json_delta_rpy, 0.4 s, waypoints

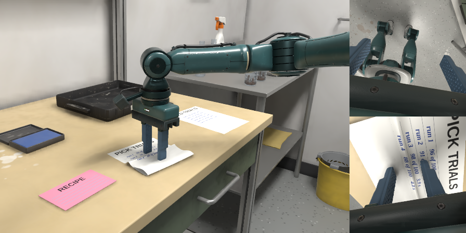R 395 -541 13, -1 2 -100, 57 -82 -2, 40. L 350 -38 385, 0 0 -100, 0 -100 0, 110. Camera 499 170 356, -19 -92 -33, -98 19 4

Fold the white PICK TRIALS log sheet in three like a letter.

{"right": {"position": {"x": -3.9, "y": 5.8, "z": 2.7}, "rotation": {"roll": 12.9, "pitch": 8.8, "yaw": 0.8}, "grip": 0.59}, "left": {"position": {"x": 0.6, "y": -0.8, "z": -0.3}}}
